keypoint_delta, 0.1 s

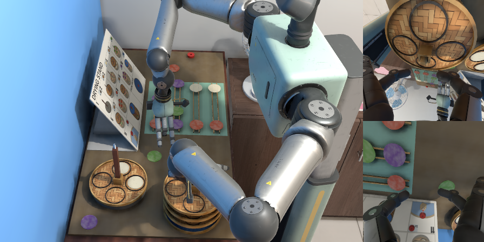R -45 1244 1213, -3 100 -1, 20 0 -98, 56, tips 0 -38 135, 23 103 129, 0 36 137, -23 98 133. L 67 1146 903, 18 86 48, -98 15 10, 49, tips 0 35 130, 23 -103 129, 0 -32 132, -23 -103 129. Camera 1332, 2 71 71, 100 -2 0

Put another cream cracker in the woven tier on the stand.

R529506550507501497497501505t500500501i500500500m500500501r500505495 L500500500496501501504499500t500500500i500500500m500500500r500500500
